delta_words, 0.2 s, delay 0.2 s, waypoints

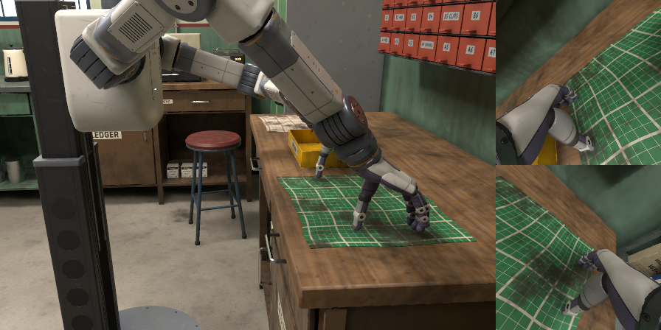R 251 352 701, 0 100 0, 99 0 10, 90, tips 15 -6 125, 21 99 125, 4 99 125, -12 100 122, -28 100 105. L 224 352 977, 0 100 0, -100 0 -10, 90, tips 15 6 124, 21 -99 125, 4 -100 125, -12 -100 122, -28 -100 105. Base. Camera 1236, 0 32 95, 100 1 0

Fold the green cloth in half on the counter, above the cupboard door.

R down 12 tipaway 0 open 1t500500500i500499500m500500500r500500500 L down 12 near 1 tipaway 0 close 1t500500500i500500500m500500501r500500500 B500500500
